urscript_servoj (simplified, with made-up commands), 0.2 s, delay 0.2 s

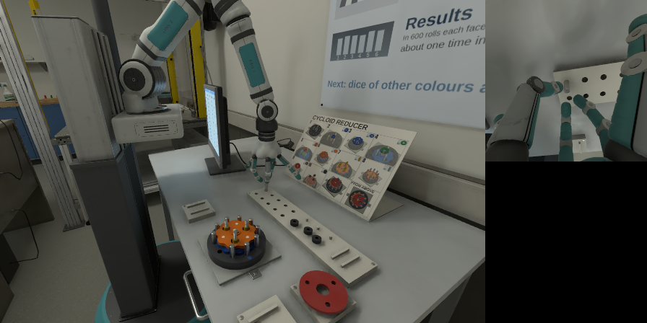R joints 20 36 125 0 19 122, 446 -138 73, 0 0 -100, -78 -62 0, 26, tips 0 -21 146, 112 -36 129, 12 17 147, -13 17 147, -110 -35 132. Torso joints 671. Base. Camera 162 -835 436, 25 90 -37, 96 -28 -3
servoj([0.3440, 0.6321, 2.1795, -0.0017, 0.3266, 2.1261])
rq_move(213)
set_thumb([0.000, -0.021, 0.146])
set_index([0.112, -0.036, 0.129])
set_middle([0.012, 0.017, 0.147])
set_ring([-0.013, 0.017, 0.147])
set_little([-0.110, -0.035, 0.132])
set_torso([0.671])
set_base([0.000, 0.000, 0.0000])

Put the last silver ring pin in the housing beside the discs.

servoj([0.3462, 0.6709, 2.1660, -0.0002, 0.3006, 2.1220])
rq_move(214)
set_thumb([0.000, -0.021, 0.147])
set_index([0.113, -0.036, 0.129])
set_middle([0.012, 0.016, 0.147])
set_ring([-0.012, 0.016, 0.147])
set_little([-0.113, -0.037, 0.128])
